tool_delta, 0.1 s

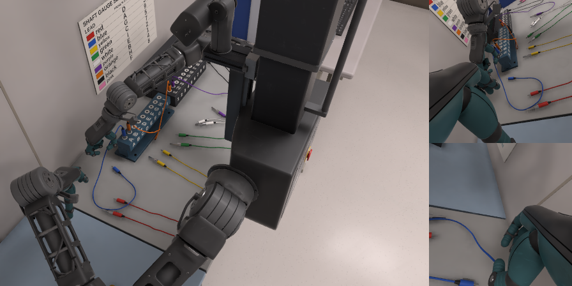R -340 1026 833, 1 100 1, -85 1 -53, 12, tips 17 27 106, 18 66 108, 6 44 74, -10 41 66. L -350 922 589, 0 100 0, -10 0 -100, 96, tips 15 12 123, 21 -106 124, 4 -106 125, -13 -107 122. Base. Camera 1148, 3 76 65, 100 -3 0

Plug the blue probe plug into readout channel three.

R501501505500500519501t500501500i500500500m500500500r500500500 L500500500
